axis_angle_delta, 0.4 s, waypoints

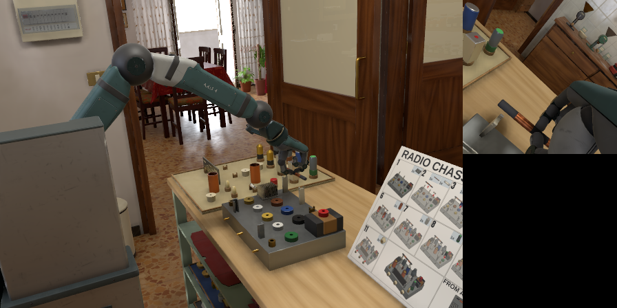R 56 -650 942, -1 0 -100, -2 -100 0, 0, tips 17 34 106, 19 53 108, 6 45 63. Base. Camera -977 -51 1422, 88 -34 -32, -39 -92 -8

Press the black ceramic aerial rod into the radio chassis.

position: -0.1 0.5 -1.1; rotation: 0.99 0.07 -0.08 0.3; thumb: 0.0 0.3 -0.2; index: 0.1 -0.5 -0.3; middle: 0.0 0.0 0.0
base: 0.0 0.0 0.0
